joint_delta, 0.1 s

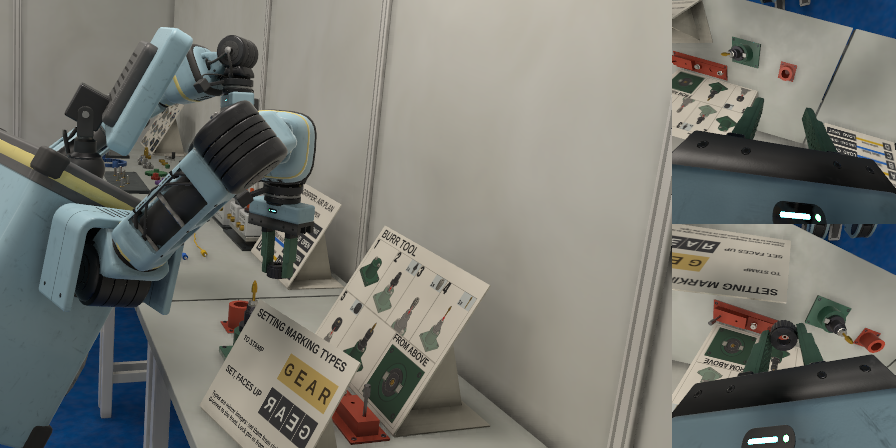R joints 19 134 32 124 134 -79 32, 365 -277 242, 0 -1 -100, -26 97 -1, 35. L joints 151 17 -79 65 -60 114 -138, 499 88 392, -5 -16 -99, 31 94 -16, 55. Torso joints 377. Camera -438 -1363 634, 63 74 -22, 77 -63 9

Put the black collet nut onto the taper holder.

R405526608474496500543490 L501501500500500500500500
